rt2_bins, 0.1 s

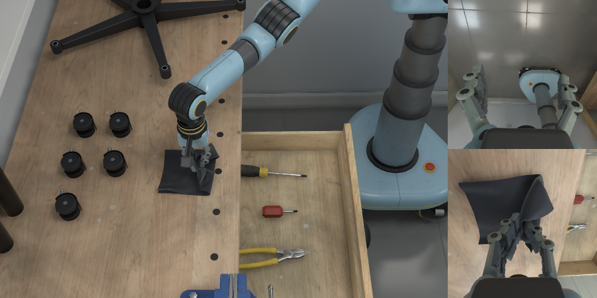R 524 -661 202, 0 1 -100, 4 100 1, 3. L 615 241 204, -1 0 -100, 0 -100 0, 104. Camera 1361 -504 1362, -60 -7 -80, -3 100 -6

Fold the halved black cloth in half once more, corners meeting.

0 128 122 127 126 125 128 255 128 128 128 128 128 128 0
